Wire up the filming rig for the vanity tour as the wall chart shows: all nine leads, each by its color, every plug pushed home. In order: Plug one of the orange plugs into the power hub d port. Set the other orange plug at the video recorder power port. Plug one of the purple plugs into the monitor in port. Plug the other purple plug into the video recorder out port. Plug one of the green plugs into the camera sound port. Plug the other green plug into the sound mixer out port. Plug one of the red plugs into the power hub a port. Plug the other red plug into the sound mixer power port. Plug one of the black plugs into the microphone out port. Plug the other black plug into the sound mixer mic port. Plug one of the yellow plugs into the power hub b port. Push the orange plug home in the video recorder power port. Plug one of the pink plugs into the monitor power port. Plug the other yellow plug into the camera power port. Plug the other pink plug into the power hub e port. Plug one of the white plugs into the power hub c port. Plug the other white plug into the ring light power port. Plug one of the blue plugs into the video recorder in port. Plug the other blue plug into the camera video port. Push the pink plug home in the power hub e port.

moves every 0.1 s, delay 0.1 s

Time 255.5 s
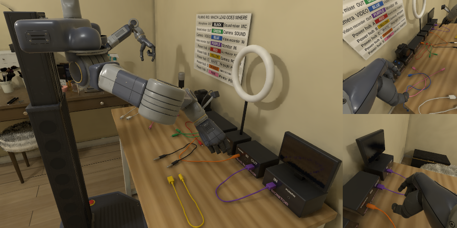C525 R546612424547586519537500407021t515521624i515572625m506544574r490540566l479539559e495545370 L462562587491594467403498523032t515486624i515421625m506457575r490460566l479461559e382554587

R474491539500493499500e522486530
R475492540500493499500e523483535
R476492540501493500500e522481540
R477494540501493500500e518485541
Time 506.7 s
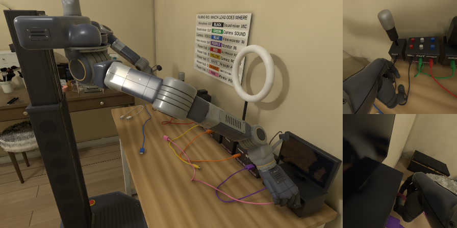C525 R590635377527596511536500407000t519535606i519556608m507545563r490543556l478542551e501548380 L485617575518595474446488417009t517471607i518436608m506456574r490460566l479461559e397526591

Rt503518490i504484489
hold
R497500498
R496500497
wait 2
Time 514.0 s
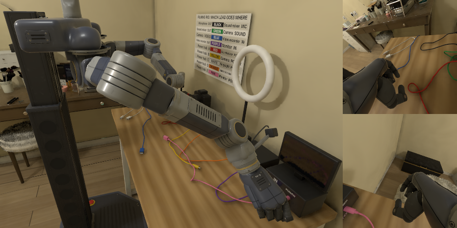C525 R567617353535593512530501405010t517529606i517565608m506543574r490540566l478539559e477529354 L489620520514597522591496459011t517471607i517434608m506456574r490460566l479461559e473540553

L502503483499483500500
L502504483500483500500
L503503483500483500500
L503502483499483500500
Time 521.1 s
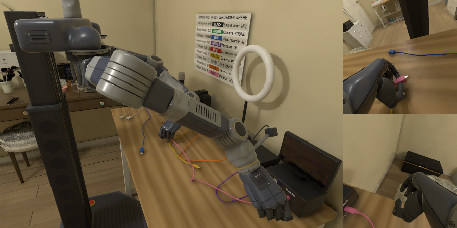C525 R567617353535593512530501405010t517529606i517565608m506543574r490540566l478539559e477529354 L492638481483597518571499571002t518466606i518442608m506455563r490458556l478458551e475560539

L496488499500505500500
L494488498500507500500
L493488497500508500500
L492487495500509500500
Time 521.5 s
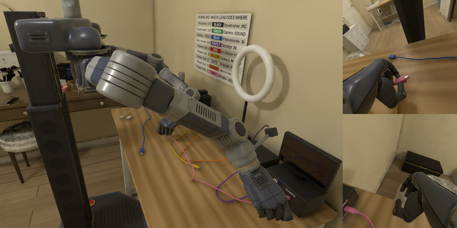C525 R567617353535593512530501405010t517529606i517565608m506543574r490540566l478539559e477529354 L491633480485597520576499564002t518466606i518442608m506455563r490458556l478458551e476557538

L490487494500509500500
L488487493500510500500
L485487491500511500500
L483487489500512500500
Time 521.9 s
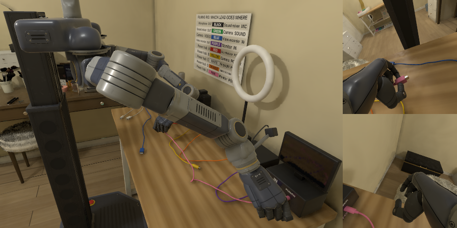C525 R567617353535593512530501405010t517529606i517565608m506543574r490540566l478539559e477529354 L487627477488597522585499552002t518466606i518442608m506455563r490458556l478458551e477554535

L482488487500513500500
L482489486500514500500
L483491486500515501500
L487494487500516501500
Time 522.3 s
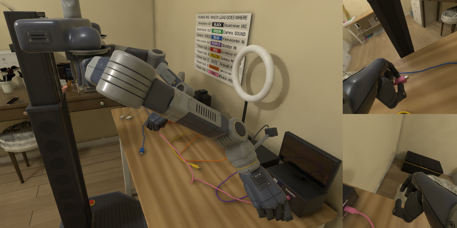C525 R567617353535593512530501405010t517529606i517565608m506543574r490540566l478539559e477529354 L480622471493597524594499533002t518466606i518442608m506455563r490458556l478458551e479551528

L491497488500517500500
L493499487500517500500
L494501486500518500500
L495502486500518500500
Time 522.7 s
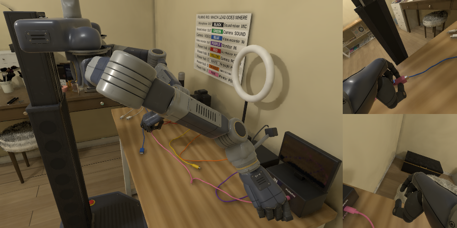C525 R567617353535593512530501405010t517529606i517565608m506543574r490540566l478539559e477529354 L477621465499597525600499508002t518466606i518442608m506455563r490458556l478458551e480550516

L496502485500518500500
L497503484499519499500
L497504484499519499500
L497505485500519500500
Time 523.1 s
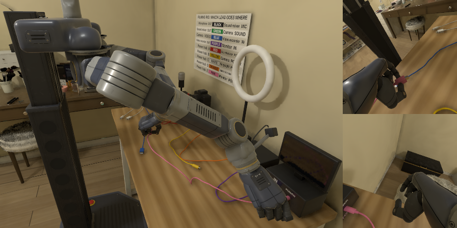C525 R567617353535593512530501405010t517529606i517565608m506543574r490540566l478539559e477529354 L476623458506597523598499479002t518466606i518442608m506455563r490458556l478458551e479550503

L497506486500519500500
L497506487500518499500
L497506489500518499500
L498507492500517500500t499496498i502507496r499499499
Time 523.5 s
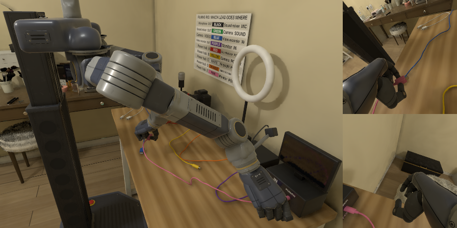C525 R567617353535593512530501405010t517529606i517565608m506543574r490540566l478539559e477529354 L476625451513597521588499452002t518466606i518442608m506455563r490458556l478458551e475550491

L499507495500516500500
L499506498500516500500
L500506500500515499500
L501508502499514499500
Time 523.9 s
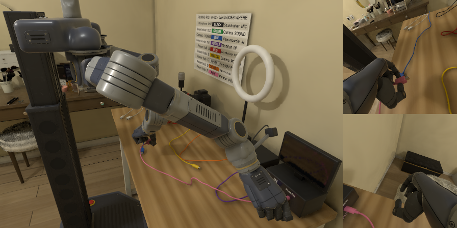C525 R567617353535593512530501405010t517529606i517565608m506543574r490540566l478539559e477529354 L476629449517597517573499432002t517466606i520443608m506455563r490457556l478458551e473551486

L504509503500514500500
L506510503500512500500
L507510503500511500500
L508510504500510500500
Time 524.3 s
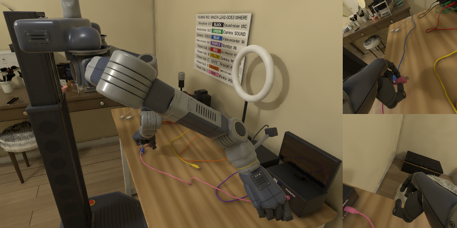C525 R567617353535593512530501405010t517529606i517565608m506543574r490540566l478539559e477529354 L479633449520597513558499419002t517466606i520443608m506455563r490457556l478458551e472552484

L508509505500509500500
L508509505500509500500
L508509504500508499500
L508508503500507499500
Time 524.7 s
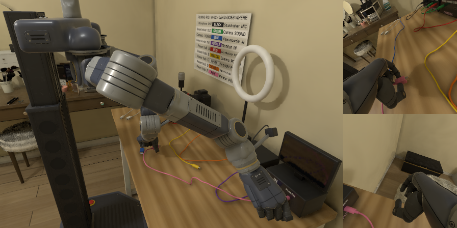C525 R567617353535593512530501405010t517529606i517565608m506543574r490540566l478539559e477529354 L483638451522597510546499411002t517466606i520443608m506455563r490457556l478458551e472553484

L509507504499506500500
L510506505499505500500
L510506506500504500500
L510506506500504500500
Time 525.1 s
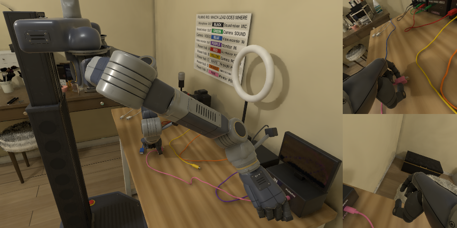C525 R567617353535593512530501405010t517529606i517565608m506543574r490540566l478539559e477529354 L488641452523597508538499407002t517466606i520443608m506455563r490457556l478458551e472554485

L508505505500503500500
L504502503
hold
hold
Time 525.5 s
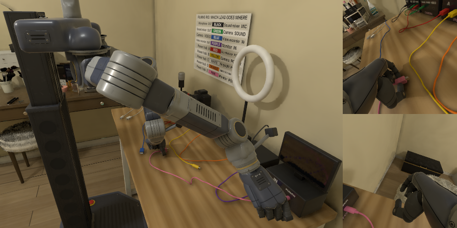C525 R567617353535593512530501405010t517529606i517565608m506543574r490540566l478539559e477529354 L491643454523597507535499406002t517466606i520443608m506455563r490457556l478458551e472555485

Lt501496499i500506497
Lt501498499i500503498
L499498501t500501500i501500500
Lt500502500i501498500
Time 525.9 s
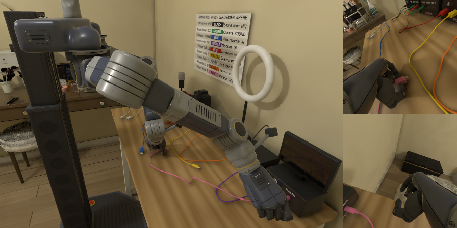C525 R567617353535593512530501405010t517529606i517565608m506543574r490540566l478539559e477529354 L491643454523597507535499406003t518466606i519442608m506455563r490457556l478458551e472554485

Lt499503500i500497500
Lt499504500i499496500
Lt499509500i498489499m500501504r500501502l500501501
Lt499512500i498487499m500501506r500502506l501502505
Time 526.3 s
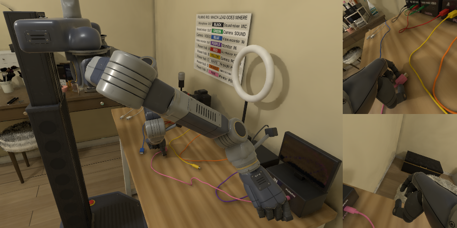C525 R567617353535593512530501405010t517529606i517565608m506543574r490540566l478539559e477529354 L491642454523597507535499406011t517472606i519436608m506456564r490457556l478458551e472554485

Lt499509500i498490499m500500506r500501505l500502504
Lt500503500m500500506r500501503l501502504
Lm500500505r501502504l500501504
Lm500500504
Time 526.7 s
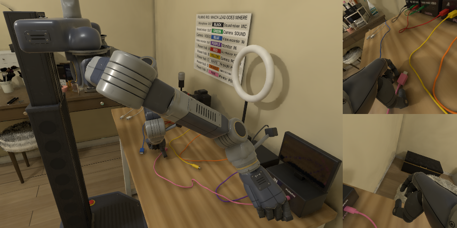C525 R567617353535593512530501405010t517529606i517565608m506543574r490540566l478539559e477529354 L491642454523597507535499406023t516480606i517427607m506456572r490460562l479461556e472554485

L498495501500501500500r500501503
L498489501r500499502l501500502
L499486501500502499500m500500501
L499486501500503499500
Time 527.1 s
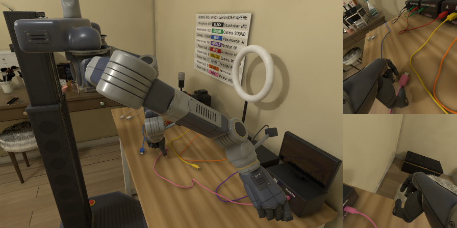C525 R567617353535593512530501405010t517529606i517565608m506543574r490540566l478539559e477529354 L491639454523597507533499406023t517479606i517427607m506456574r490460565l479461559e473552487

L500489500500505500500
L501493499500508500500
L504496496500510499500
L508496493500512499500
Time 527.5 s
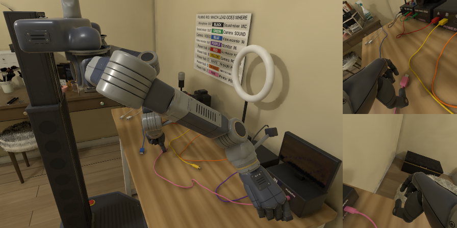C525 R567617353535593512530501405010t517529606i517565608m506543574r490540566l478539559e477529354 L492635453525597504522498402023t517479606i517427607m506456574r491460566l479461560e474548487

L513496489500514499500
L518496486500515499500
L522497484500516499500
L524498482500517498500
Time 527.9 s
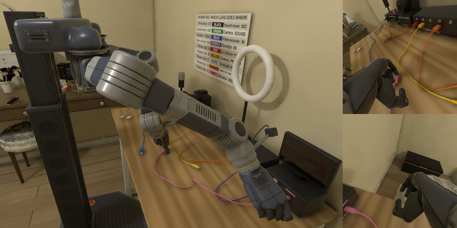C525 R567617353535593512530501405010t517529606i517565608m506543574r490540566l478539559e477529354 L500634446526597498499499400023t517479606i517427607m506456574r491460566l479461560e472547483

L524498482500518498500
L523498482500518499500
L522499483499517499500
L521501484499517499500
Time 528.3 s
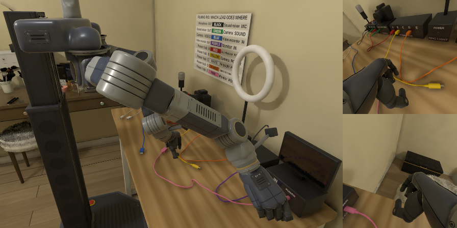C525 R567617353535593512530501405010t517529606i517565608m506543574r490540566l478539559e477529354 L511634437526596491472499404023t517479606i517427607m506456574r491460566l479461560e470547479

L520501487499516498500
L517502489499514499500
L515503491499512499500
L513503492499511499500
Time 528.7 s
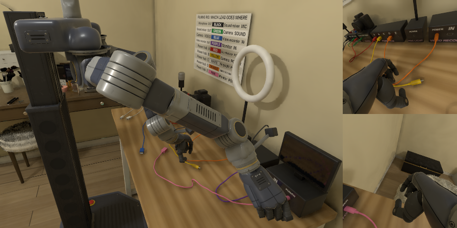C525 R567617353535593512530501405010t517529606i517565608m506543574r490540566l478539559e477529354 L519635431524596485452498412023t517479606i517427607m506456574r491460566l479461560e469548478

L511502493500509499500
L510502494500507499500
L508502494499506499500
L506501496499505499500
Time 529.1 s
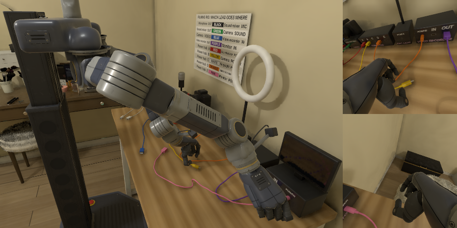C525 R567617353535593512530501405010t517529606i517565608m506543574r490540566l478539559e477529354 L524636428523596482442499419023t517479606i517427607m506456574r491460566l479461560e469550477

L504500498500504500500
hold
hold
hold
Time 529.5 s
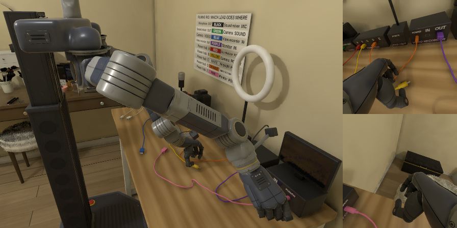C525 R567617353535593512530501405010t517529606i517565608m506543574r490540566l478539559e477529354 L525637427522596481439499421023t517479606i517427607m506456574r491460566l479461560e468550477

hold
hold
L498499502
hold
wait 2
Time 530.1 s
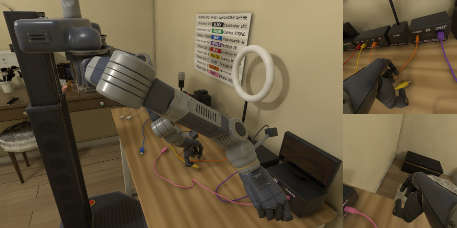C525 R567617353535593512530501405010t517529606i517565608m506543574r490540566l478539559e477529354 L525637427522596481439499421023t517479606i517427607m506456574r491460566l479461560e469550478

L499501501t500495500i500505500
L499503501
L498506501500499500500i500505500
L498509500i501505500
L497511500t500499500
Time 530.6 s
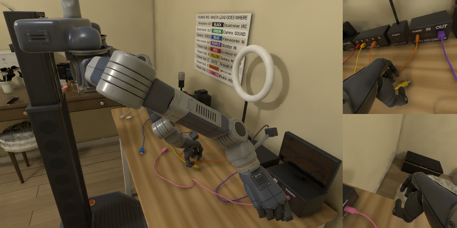C525 R567617353535593512530501405010t517529606i517565608m506543574r490540566l478539559e477529354 L525639427522596482440499420016t517475606i517432608m506456574r491460566l479461560e467552476

L498510500500499499500t500498500
L499507501t501497500i500501500
L498504501t501499499i500503499m500500499
L498502501t501498500i499500500m500501500
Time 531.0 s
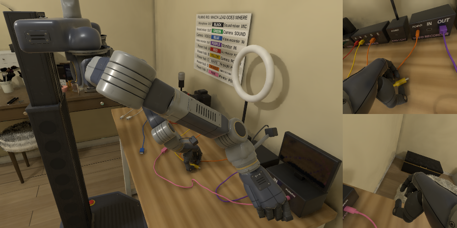C525 R567617353535593512530501405010t517529606i517565608m506543574r490540566l478539559e477529354 L525643427523596482441499420012t517472606i518435608m506456574r491460566l479461560e465556475

Lt500498499i500503499m500500499l500500499
Lt500499501i500499501m500500501l499500500
Li500498501
Lt500497501i500503501
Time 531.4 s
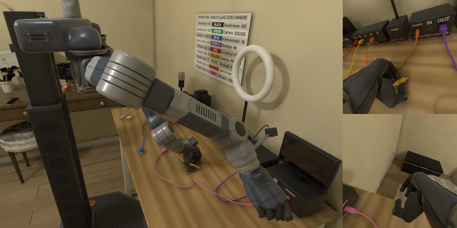C525 R567617353535593512530501405010t517529606i517565608m506543574r490540566l478539559e477529354 L525644427523596482441499420009t517470606i518436608m506457574r491460566l479461559e465556475

Lt500496500i500505500l501500500
Lt500495500l501500500
Li501506500
Li501505500
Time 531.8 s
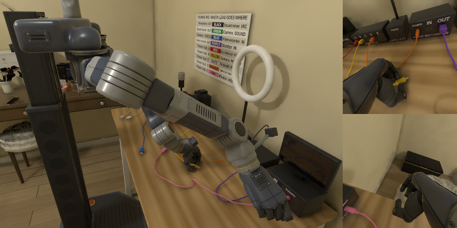C525 R567617353535593512530501405010t517529606i517565608m506543574r490540566l478539559e477529354 L525644427523596482441499420003t518467606i518440608m506457575r491460566l479461560e465556475

Lt500503499i500501499
Lt500498499i500504498m500500498r500500499l500500499
Lt500496498i500505497m500500497r500500497l500500497
Lm500500497
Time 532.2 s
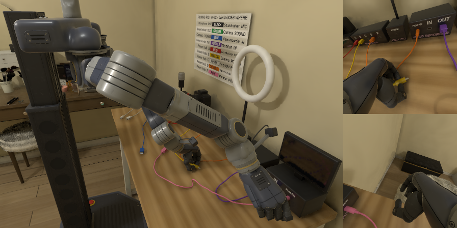C525 R567617353535593512530501405010t517529606i517565608m506543574r490540566l478539559e477529354 L525644427523596482441499420003t518467606i518443608m506456574r491460565l479461559e465556475

Li501504498m500500497r500500497l501500497
Lm500500497r499500497l501499498
Lm500500497l501499498
Lm500500497r500500497l500500498
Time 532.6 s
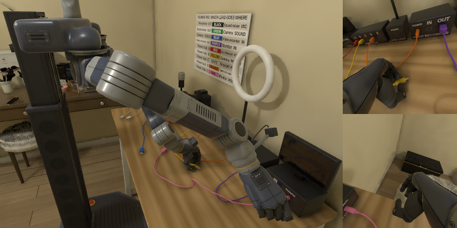C525 R567617353535593512530501405010t517529606i517565608m506543574r490540566l478539559e477529354 L525644427523596482441499420002t517466606i519443608m507456570r490460561l479460555e465556475

hold
Lm500500497r500499498l500499498
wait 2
L499495501t501493497i501507497m500499499r500499499
L498491501t501490495i502510495
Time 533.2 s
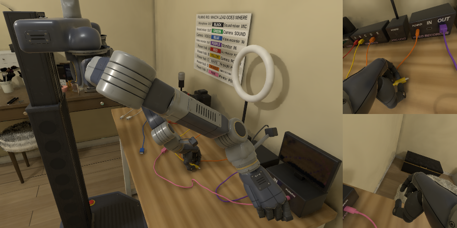C525 R567617353535593512530501405010t517529606i517565608m506543574r490540566l478539559e477529354 L525644427523596482441499420002t517466606i519443608m507456565r490459558l479459553e465555475

L498488502t501489494i502511494m500499498l500499499
L498487502r499499499
L498486502500499500500r499499498l500499499
L498486502500498500500t502489495m500500499l500500499
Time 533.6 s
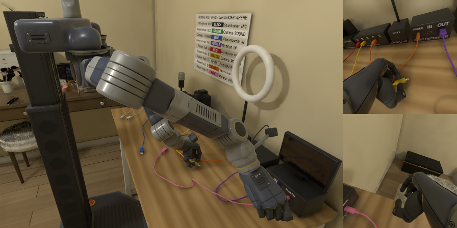C525 R567617353535593512530501405010t517529606i517565608m506543574r490540566l478539559e477529354 L525639427523596482441499420001t517466606i519444607m507455564r490458557l478458552e468551477

L498485504500497500500r500499499
L498482508500496500500
L498480513500495500500
L498479517501494500500
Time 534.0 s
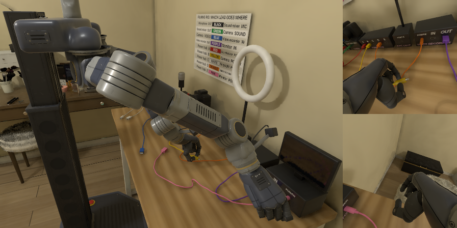C525 R567617353535593512530501405010t517529606i517565608m506543574r490540566l478539559e477529354 L524631430524596483445499417001t517466606i519444607m507455563r490457556l478458551e471545480

L498477524501494500500
L497476530501493500500
L497476535501492499500
L496477538501491499500
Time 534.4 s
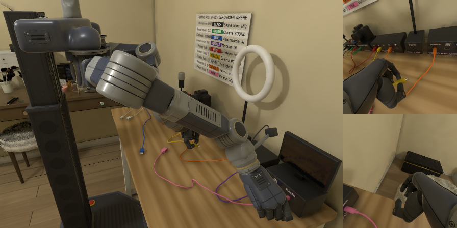C525 R567617353535593512530501405010t517529606i517565608m506543574r490540566l478539559e477529354 L524622441526596487454501411001t517466606i519444607m507455563r490457556l478458551e476535490

L494481541501490500500
L492486542502489500500
L491490543502487500500
L490492544502485500500
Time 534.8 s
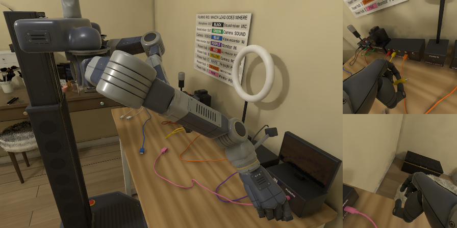C525 R567617353535593512530501405010t517529606i517565608m506543574r490540566l478539559e477529354 L522614460529596493468503405001t517466606i519444607m507455563r490457556l478458551e479528502

L489491548502484500500
L487491552502484500500
L487493553502484500500
L486495552502484500500
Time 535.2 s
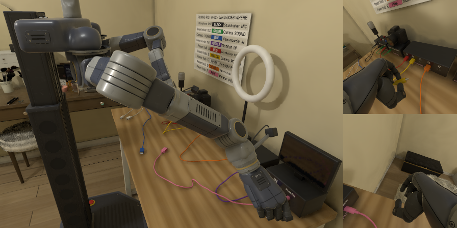C525 R567617353535593512530501405010t517529606i517565608m506543574r490540566l478539559e477529354 L517611482530595502492505400001t517466606i519444607m507455563r490457556l478458551e480523516

L487497550502485500500
L488499547502486501500
L488504546502487501500
L488511545502489501500
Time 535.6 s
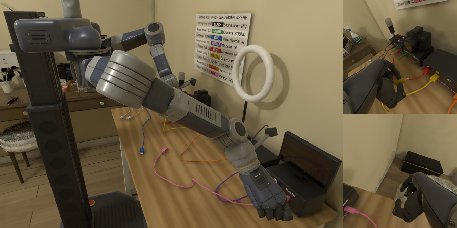C525 R567617353535593512530501405010t517529606i517565608m506543574r490540566l478539559e477529354 L512610504528595511514508401001t517466606i519444607m507455563r490457556l478458551e478521530

L489517541502491501500
L490521536502492500500
L492522531502492500500
L494522527502493501500e499522516
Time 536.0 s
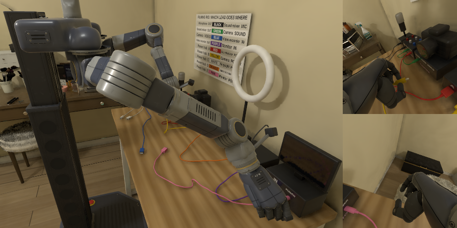C525 R567617353535593512530501405010t517529606i517565608m506543574r490540566l478539559e477529354 L508618522525595518528511405001t517466606i519444607m507455563r490457556l478458551e477525538

L496520522502494500500
L498518516501495500500
L502515512501496500500
L505513511501497500500e499518505
